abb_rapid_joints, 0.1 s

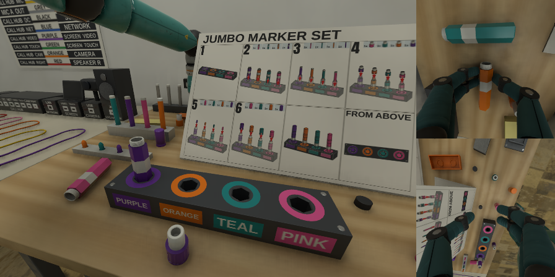R joints 129 51 -90 89 -66 87 23, 504 -73 242, 0 0 -100, -76 -65 0, 39, tips 0 -29 145, 12 28 146, -12 28 146. L joints 86 66 -76 52 -87 71 -148, 618 480 20, 10 5 -99, -88 -46 -12, 20, tips 0 19 144, 12 -18 146, -12 -18 146. Torso joints 435. Base. Head 40 25. Camera 174 59 205, 70 58 -42, 64 -77 0
T_ROB_R: MoveAbsJ [128.6,50.6,-90.2,89.3,-65.9,86.6,22.7], vmax, fine, tool0;
T_ROB_R: g_MoveTo 39.2;
T_ROB_R: Set_thumb [0.0,-28.6,145.4];
T_ROB_R: Set_index [11.5,27.5,146.3];
T_ROB_R: Set_middle [-11.5,27.8,146.3];
T_ROB_L: MoveAbsJ [85.6,66.4,-75.6,51.6,-86.7,71.4,-148.0], vmax, fine, tool0;
T_ROB_L: g_MoveTo 19.9;
T_ROB_L: Set_thumb [0.0,18.6,144.2];
T_ROB_L: Set_index [11.5,-18.4,146.1];
T_ROB_L: Set_middle [-11.5,-18.4,146.0];
Set_torso [435.3];
Set_base [0.0,0.0,0.0];
Set_head [39.9,24.6];

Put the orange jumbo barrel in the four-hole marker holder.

T_ROB_R: MoveAbsJ [128.6,50.7,-90.2,89.4,-66.0,86.6,22.7], vmax, fine, tool0;
T_ROB_R: g_MoveTo 39.4;
T_ROB_R: Set_thumb [0.0,-28.2,145.3];
T_ROB_R: Set_index [11.5,27.1,146.2];
T_ROB_R: Set_middle [-11.5,28.0,146.2];
T_ROB_L: MoveAbsJ [86.7,69.5,-75.7,56.3,-87.8,72.4,-143.9], vmax, fine, tool0;
T_ROB_L: g_MoveTo 4.9;
T_ROB_L: Set_thumb [0.0,13.1,142.5];
T_ROB_L: Set_index [11.5,-12.0,144.1];
T_ROB_L: Set_middle [-11.5,-12.9,144.3];
Set_base [0.0,-0.1,0.0];
Set_head [39.8,24.6];
